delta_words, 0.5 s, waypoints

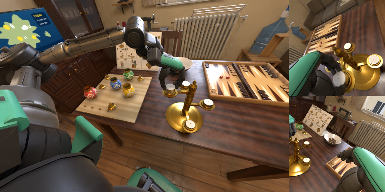R 434 129 133, -36 92 13, -12 -19 98, 96, tips 15 -12 123, 21 106 124, 4 106 125, -13 107 122, -28 104 102. L 75 255 291, 0 100 0, -98 0 -22, 30, tips 15 -23 125, 24 -68 125, 6 -69 125, -10 -42 56, -22 -42 51. Base. Head 35 37. Camera 476, -8 72 69, 99 11 0

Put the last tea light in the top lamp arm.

R right 0t500500500 L right 1 down 13 near 1 tipaway 0 close 14t501489498i499505499m500505498r500500500l500500500 B500500499 E497498
